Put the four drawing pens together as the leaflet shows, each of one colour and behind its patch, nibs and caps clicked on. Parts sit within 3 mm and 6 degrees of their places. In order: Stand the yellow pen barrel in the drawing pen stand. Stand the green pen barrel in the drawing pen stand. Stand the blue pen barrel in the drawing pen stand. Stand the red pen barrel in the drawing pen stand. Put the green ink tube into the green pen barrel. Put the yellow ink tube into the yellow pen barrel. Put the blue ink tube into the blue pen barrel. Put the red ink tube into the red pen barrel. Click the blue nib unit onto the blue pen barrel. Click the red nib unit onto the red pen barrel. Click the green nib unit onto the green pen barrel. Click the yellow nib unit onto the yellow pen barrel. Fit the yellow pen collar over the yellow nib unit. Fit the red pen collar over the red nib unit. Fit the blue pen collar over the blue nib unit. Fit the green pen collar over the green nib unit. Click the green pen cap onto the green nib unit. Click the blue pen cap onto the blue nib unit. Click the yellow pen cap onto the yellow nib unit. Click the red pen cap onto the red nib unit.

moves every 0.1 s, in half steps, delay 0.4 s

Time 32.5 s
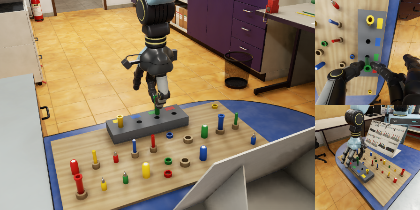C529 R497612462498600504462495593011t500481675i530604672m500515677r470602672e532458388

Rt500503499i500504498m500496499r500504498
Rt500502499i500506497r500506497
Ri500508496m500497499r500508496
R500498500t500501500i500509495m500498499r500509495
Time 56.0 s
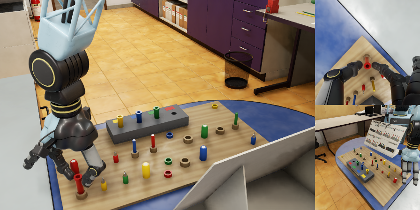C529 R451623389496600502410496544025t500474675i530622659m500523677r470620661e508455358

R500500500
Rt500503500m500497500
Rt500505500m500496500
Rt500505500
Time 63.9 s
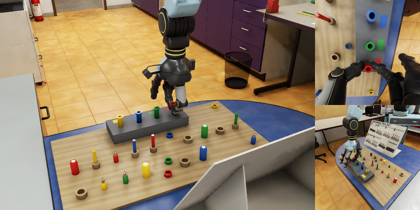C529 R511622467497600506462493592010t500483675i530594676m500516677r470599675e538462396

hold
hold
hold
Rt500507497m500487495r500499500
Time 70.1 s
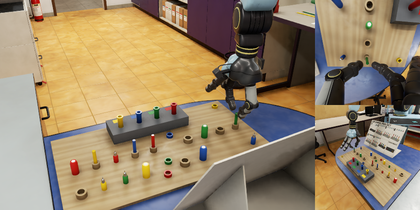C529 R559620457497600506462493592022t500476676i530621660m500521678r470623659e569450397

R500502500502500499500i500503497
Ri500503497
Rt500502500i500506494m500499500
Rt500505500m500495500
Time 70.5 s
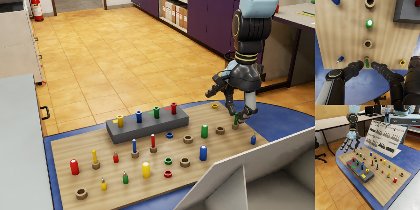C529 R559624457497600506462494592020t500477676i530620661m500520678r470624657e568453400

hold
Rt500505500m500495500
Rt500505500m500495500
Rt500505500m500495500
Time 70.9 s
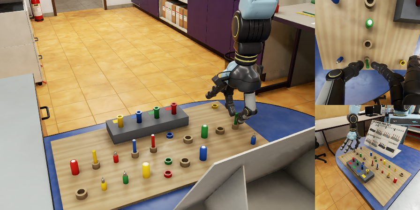C529 R559625457497600507462493592019t500478676i530617663m500520678r470624657e568453400

Rt500501500m500499500
Rt500502499i500505495m500495498r500499501
Rt500505498i500502498m500491496r500494505
Rt500507497i500497502m500488495r500493506
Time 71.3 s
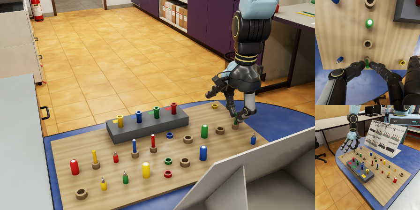C529 R559625457497600507462493592009t500483676i530619662m500515678r470624657e568453400

Ri500495504r500492506
Rt500508497i500495504r500492506
Ri500497502m500489495r500492506
Rr500492505
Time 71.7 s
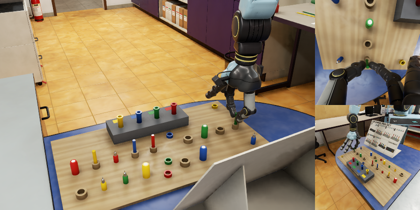C529 R559625457497600507462493592006t500484676i530619662m500513678r470624658e568453400

Ri500498501r500492505
Ri500497502r500492505
R500494500i500496502r500492505
R500484500i500496502r500492504
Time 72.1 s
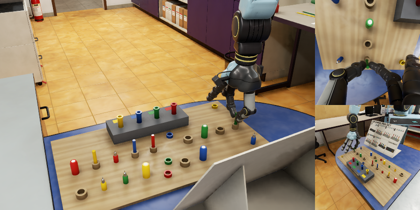C529 R559625457497600507462493592004t500485676i530610669m500513678r470613666e568453400

R499468498
R499454498i500496502
R498438501i500495502r500497501
R497424499
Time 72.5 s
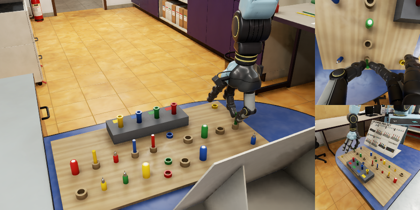C529 R559624457497600507462493592004t500485676i530606671m500513678r470603673e568453399

R489418501i500495502r500498501
R476422500i500495502
R455442504
R433470508
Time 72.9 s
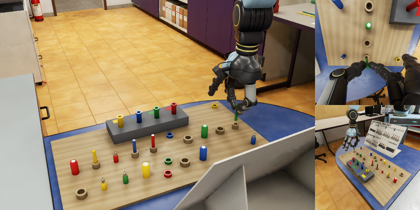C529 R559616457497600507462493592004t500485676i530601674m500513678r470597675e568447394

R416490509
R409500508
R410500506
R410500506
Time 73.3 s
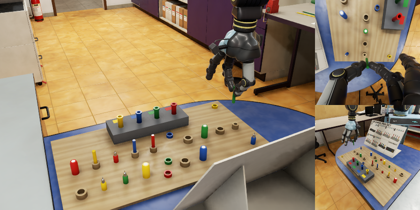C529 R556602457497600507463492592004t500485676i530596676m500512678r470595676e567439384

R408500506
R409500508
R409498510
R409500510
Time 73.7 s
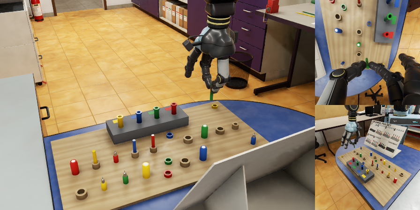C529 R537599459498600506462493592004t500485676i530595676m500512678r470595676e557441383

R409500510
R417500507
R431504504
R448510503
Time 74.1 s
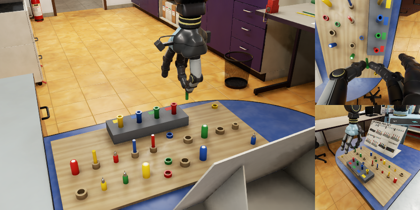C529 R518599460498600506463493592004t500485676i530595676m500512678r470595676e547445383

R468516502
R485518501
R497514499
hold
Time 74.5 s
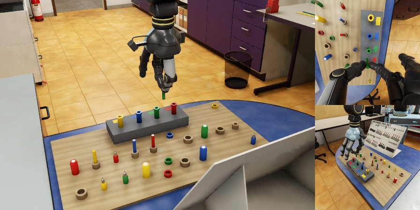C529 R501599462498600506462493592004t500485676i530595676m500512678r470595676e538449382

hold
hold
hold
hold
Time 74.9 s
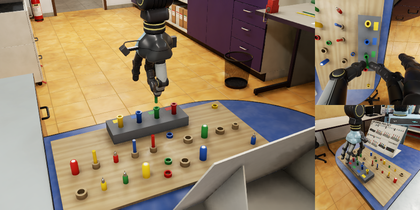C529 R497602462498600506462493592004t500485676i530595676m500512678r470595676e535452384

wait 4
R497504499
R497510499502500499500
R497514499
R500512500501500497500
R500510500
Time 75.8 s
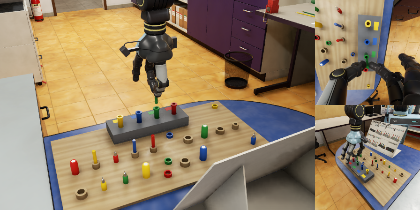C529 R497603462497600507462493592004t500485676i530595676m500512678r470595676e535452384

R500512500
R499512498
R502512499
R500514500
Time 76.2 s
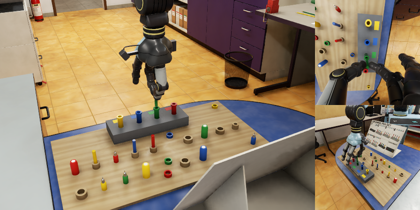C529 R497605462499600507462493592004t500485676i530595676m500512678r470595676e533453384

R500514500
R500512500
R502510499
R502510499
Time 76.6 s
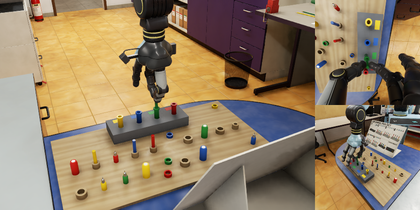C529 R497608462499600507462493592004t500485676i530595676m500512678r470595676e533455385

R500510500
R500512500
R499512498
R502514499
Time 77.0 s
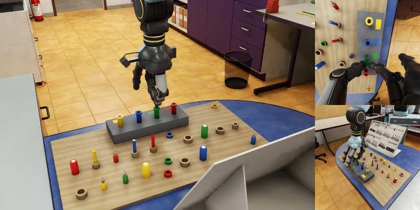C529 R497610462499600507462493592004t500485676i530595676m500512678r470595676e532456386

R500512500
R500512500
R500510500
R500508500
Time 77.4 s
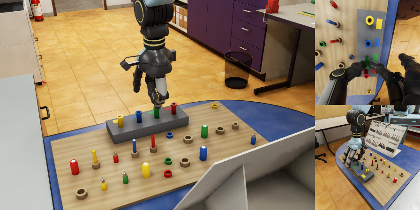C529 R497613462499600507462493592004t500485676i530595676m500512678r470595676e531458387

R501506502
hold
R500500500
hold
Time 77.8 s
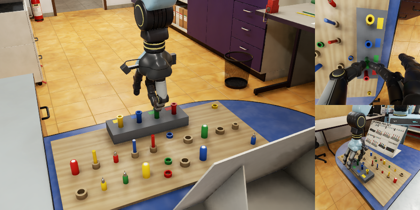C529 R497615462499600507462493592004t500485676i530595676m500512678r470595676e531459388

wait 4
Rm500491497
Rt500503499m500496499
Rt500499500m500500499
Rm500500499
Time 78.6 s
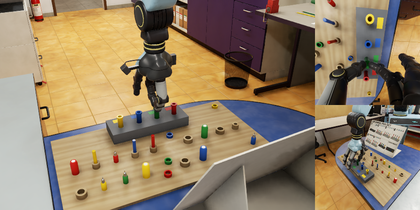C529 R497616462499600507462493592004t500485676i530595676m500512677r470595676e531459388

Rt500499500m500500499
Rt500499500m500501500
Rt500498500m500502500
Rt500493500i500505497m500506500r500505497
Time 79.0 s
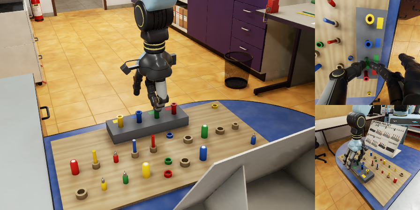C529 R497615462499600507462493592006t500484676i530595676m500514678r470595676e531459388

Rt500493500i500517491m500506500r500517491
Ri500520488r500517491
Ri500516490r500516490
Rt500499500i500512491r500513490
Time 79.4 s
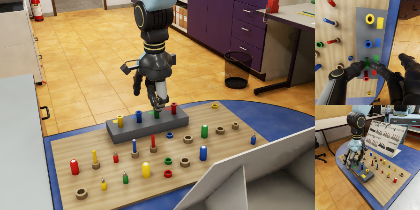C529 R497616462499600507462493592010t500482676i530595676m500516677r470595676e531459388

Ri500508494r500511491
Ri500507495r500508493
hold
Ri500503498
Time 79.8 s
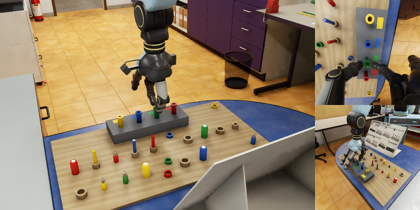C529 R497616462499600507462493592021t500476676i530615664m500521678r470614666e531459388

hold
hold
R500488500
R499476498
R496458495
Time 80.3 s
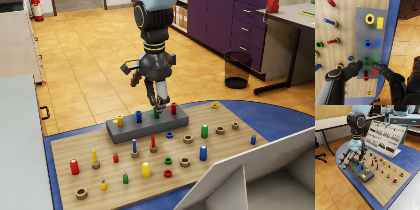C529 R497616462499600507462493592022t500476676i530624657m500521678r470624657e531459388

R490454489
R472464469
R455482448500498500500
R441496433
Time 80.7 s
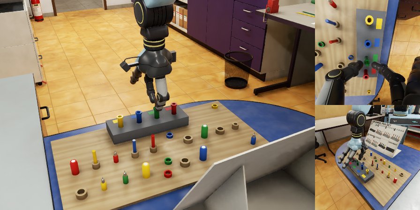C529 R497613462499600507462493592022t500476676i530625657m500521678r470624657e531458387

R440500431500498500500
R440502431498498501500
R440504431498498501500m500501501
R439502434
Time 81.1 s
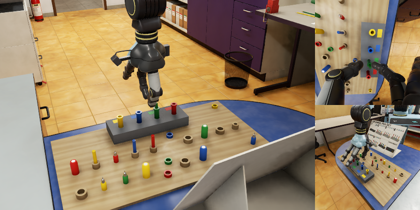C529 R490606454499600508462492592022t500476676i530625657m500521678r470624657e530453381

R438498434500496500500m500501500
R440498431
R442500430
R441500428498498501500
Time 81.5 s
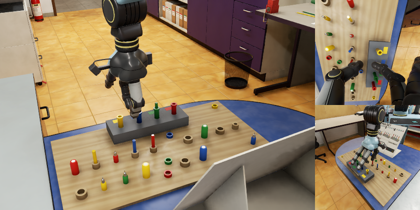C529 R480607442498600507461493592022t500476676i530625657m500521678r470624657e524451373

R442502430t500499500
R447510441498498501500
R458522454500498500500
R475536474500496500500
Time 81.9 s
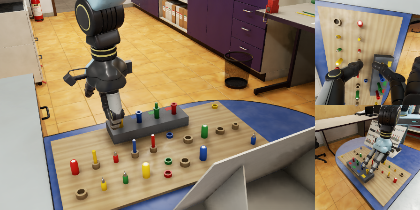C529 R466607427498600507459493591023t500476676i530625657m500522678r470624657e517451365

R490544489
R499536498
R502522499499498503500
R502510499
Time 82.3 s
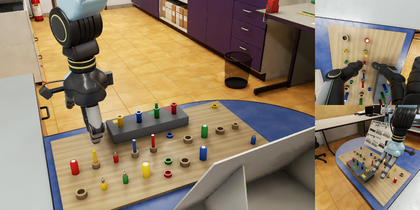C529 R456610415498600507458493590024t500475676i530625657m500522678r470624657e511452358

hold
R500500500
hold
hold
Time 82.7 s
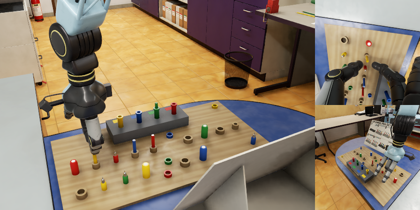C529 R455616415497600506457493590024t500475676i530625657m500522678r470624657e508456360

hold
hold
hold
hold
hold
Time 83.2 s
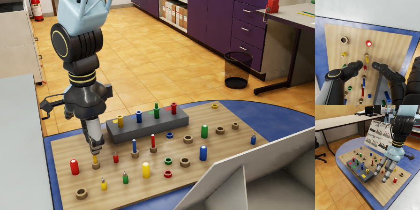C529 R455616415497600506456493590024t500475676i530625657m500522678r470624657e509456361

hold
R500506500
R498514501t500501500m500499500
R499522503t500503499i500499501m500496499r500499501
R501524502t500502500i500500499m500499500r500501500
R502526499i500500499m500498500
R500526500t500504499i500499501m500495499r500497503
R500520500t500501500i500503497m500500501r500499500
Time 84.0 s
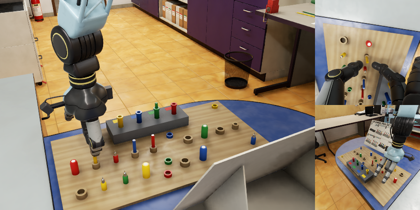C529 R455618415497600506456493590023t500476676i530625657m500522678r470624657e508457361

R502514499t500499500i500505496
R502506499r500502498
Rt500499500m500501500
Ri500501499
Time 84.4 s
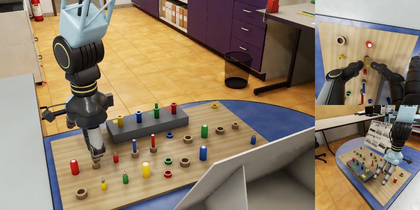C529 R455623415497600506456493590016t500479676i530621661m500518677r470623658e506460363

R500500500t500503500m500496500
Rt500504500m500495500
Rt500504500m500495500
Rt500504500m500494499
Rt500504500m500494500
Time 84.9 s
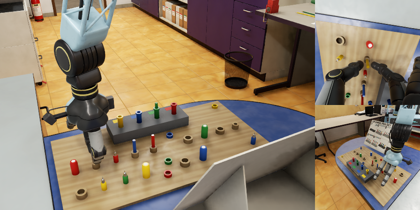C529 R455624415497600506456493590019t500477676i530625657m500520678r470625656e505461363

Rt500504500m500495500
Rt500501500m500498499
Rt500503499i500497502m500494497r500497503
Rt500506497i500493506m500490495r500493506
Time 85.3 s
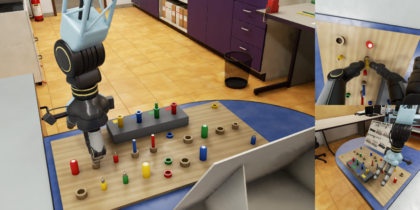C529 R455625415497600506456493590009t500482676i530625657m500514678r470625657e505461363

Rt500507497i500493506m500489495r500493506
Rt500508497i500492506m500488495r500492506
Ri500492506r500492506
Ri500492506r500492506
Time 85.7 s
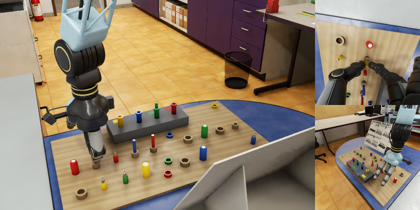C529 R455624415497600506456493590007t500483676i530624657m500513678r470625657e505461363

Ri500492505r500492505
Ri500492505r500492505
R500498500i500493504r500492505
R500490500i500492504r500492505
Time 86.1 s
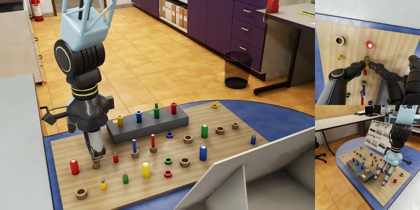C529 R455625415497600506456493590004t500484675i530615665m500512678r470616664e505461363

R500478500r500493504
R500462500i500494503
R501448502i500495502
R501434502
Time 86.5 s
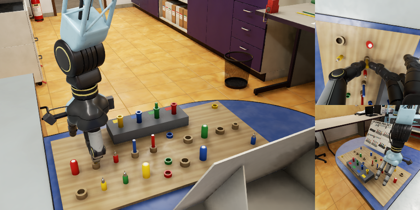C529 R455625415497600506456493590004t500484675i530606671m500512678r470606671e505461363

R501426502499500498500r500498501
R501420506499502498500
R505424515
R516450539500504500500
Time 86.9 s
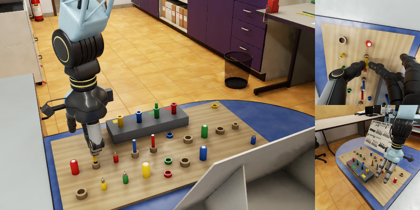C529 R455618415496600506456493590004t500484675i530597675m500512678r470599675e508457361

R526476563500504500500
R528494577499504498500
R528496582499504498500
R531498578500504500500
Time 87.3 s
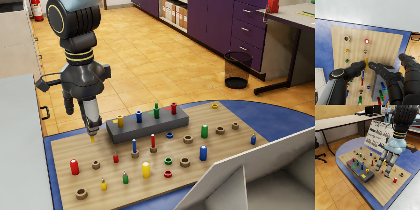C529 R456602416497600506457493590004t500484675i530595676m500512678r470597676e514449357

R533498578501504502500
R532498576501504502500
R528500568500504500500
R521508554
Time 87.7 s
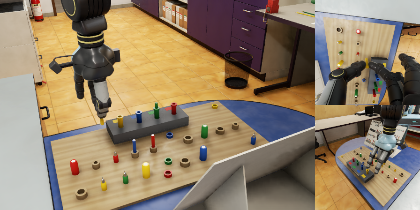C529 R460599428498600506459493591004t500484675i530595676m500512678r470597676e518450363

R514514538
R507516519
R503516505
R500510500
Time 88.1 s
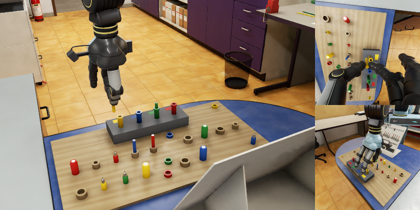C529 R467598444497600506462493592004t500484675i530595676m500512678r470597676e521453372

hold
hold
hold
hold
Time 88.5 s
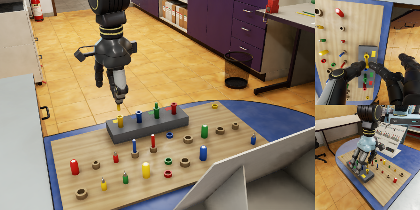C529 R469602451497600506462494592004t500484675i530595676m500512678r470597676e521456376

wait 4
R500502500
R500506500
R498510501501500497500
R498512501
R498514501499500498500
R503514501
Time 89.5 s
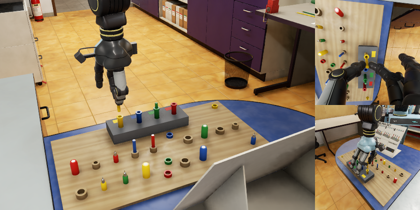C529 R469602451497600506462493592004t500484675i530595676m500512678r470597676e520456376

R501514502
R500512500
R500512500
R502512499
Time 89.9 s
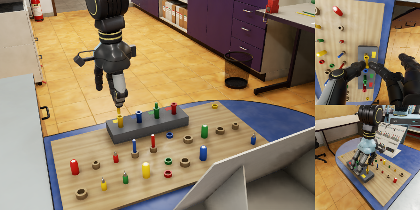C529 R469605451499600506462494592004t500484675i530595676m500512678r470597676e519458376

R500512500
R500512500
R501514502
R500514500
